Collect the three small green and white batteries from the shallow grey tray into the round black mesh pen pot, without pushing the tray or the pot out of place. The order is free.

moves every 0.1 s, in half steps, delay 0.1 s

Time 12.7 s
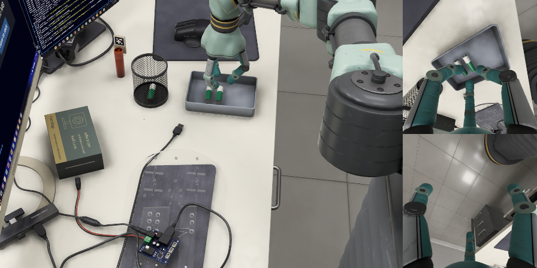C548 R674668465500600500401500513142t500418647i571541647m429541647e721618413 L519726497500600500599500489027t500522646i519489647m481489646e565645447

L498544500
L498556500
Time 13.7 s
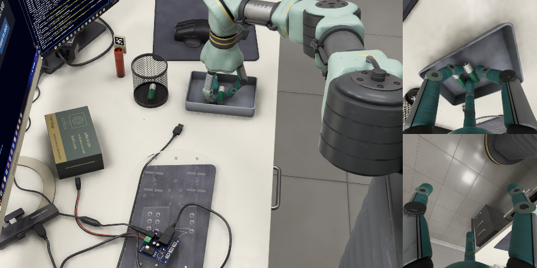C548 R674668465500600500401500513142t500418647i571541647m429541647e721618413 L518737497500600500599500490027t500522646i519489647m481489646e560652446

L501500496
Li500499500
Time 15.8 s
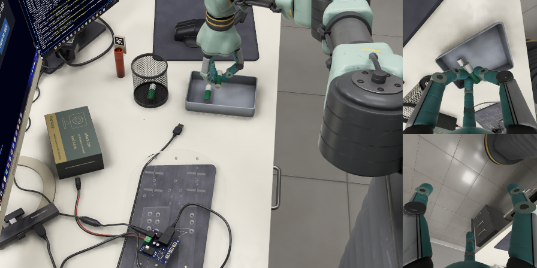C548 R674668465500600500401500513142t500418647i571541647m429541647e721618413 L515722497500600500599500490009t500517646i507493643m492493643e562644448

L381432500
L368460500
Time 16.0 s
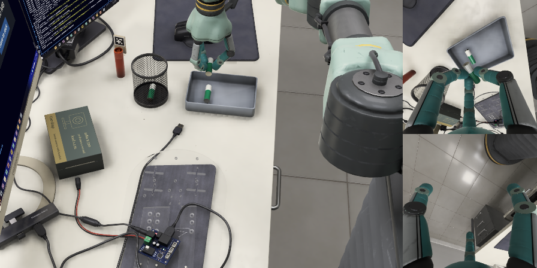C548 R674668465500600500401500513142t500418647i571541647m429541647e721618413 L506712497500600500599500490009t500517646i507493643m492493643e554637450

L368486500
L381504498
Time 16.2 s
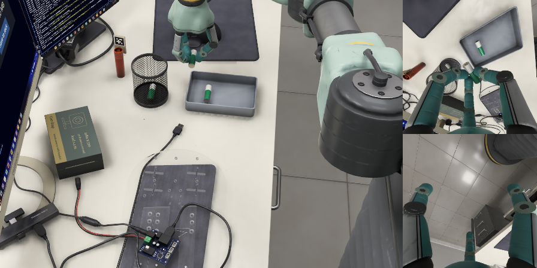C548 R674668465500600500401500513142t500418647i571541647m429541647e721618413 L496709498500600500599500490009t500517646i507493643m492493643e543636450

L405512498
L432512496
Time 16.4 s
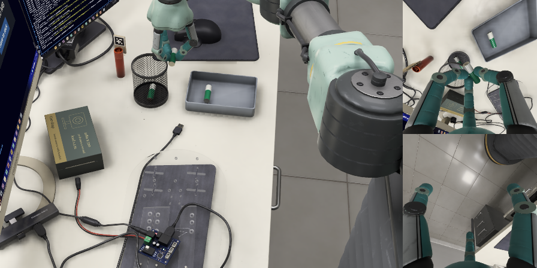C548 R673668465500600500401500513142t500418647i571541647m429541647e721618413 L488710498500600500599500490009t500517646i507493643m492493643e538637450

L462506496
hold
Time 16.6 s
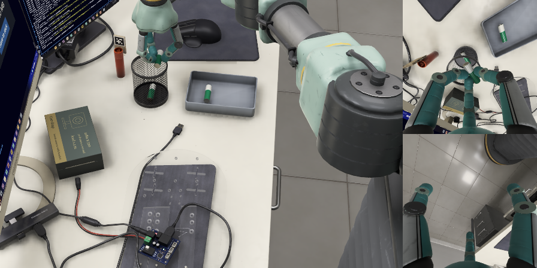C548 R673668465500600500401500513142t500418647i571541647m429541647e721618413 L480711498500600499599500490009t500517646i507493643m492493643e526638447

hold
hold
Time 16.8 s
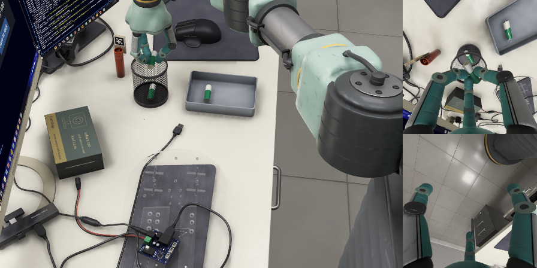C548 R673668465500600500401500513142t500418647i571541647m429541647e721618413 L479712498500600500599500490009t500517646i507493643m492493643e525638447

hold
hold
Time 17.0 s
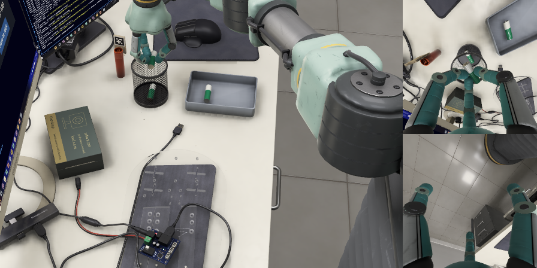C548 R673668465500600500401500513142t500418647i571541647m429541647e721618413 L479712498500600500599500490009t500517646i507493643m492493643e525638447

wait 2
L505494495
hold
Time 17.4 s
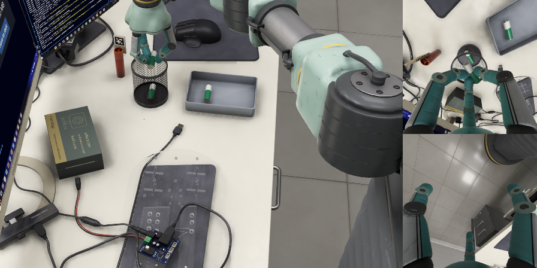C548 R673668465500600500401500513142t500418647i571541647m429541647e721618413 L479712498500600500599500490009t500517646i507493643m492493643e525638447

hold
hold
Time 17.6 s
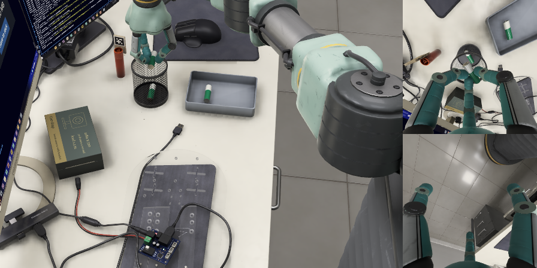C548 R673668465500600500401500513142t500418647i571541647m429541647e721618413 L479712498500600500599500490009t500517646i507493643m492493643e526638447

L503496494
hold
hold
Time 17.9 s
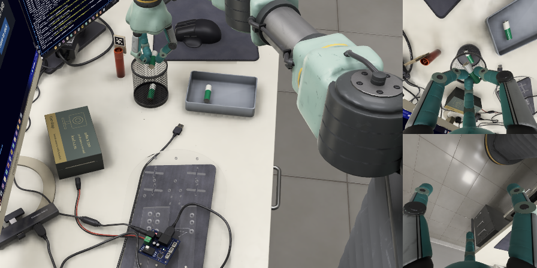C548 R673668465500600500401500513142t500418647i571541647m429541647e721618413 L479712498500600500599500490009t500517646i507493643m492493643e526638447

L501508494
L501520494
